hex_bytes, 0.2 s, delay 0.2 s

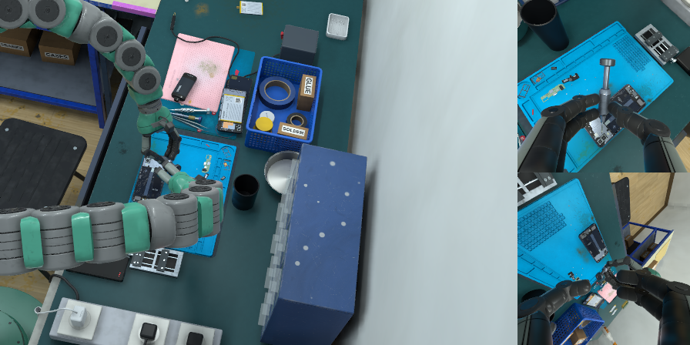R -38 1335 799, -32 72 62, -68 -63 39, 31, tips 0 -25 130, 12 24 131, -12 24 131. L -69 1420 926, 27 88 -38, -78 -4 -63, 10, tips 0 14 144, 12 -13 146, -12 -13 146. Camera 1531, 11 84 53, 99 -13 0

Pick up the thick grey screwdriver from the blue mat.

800800800800800800C028008008008008008008008008008BE8988357909348C2FFF800800800800800800800800800
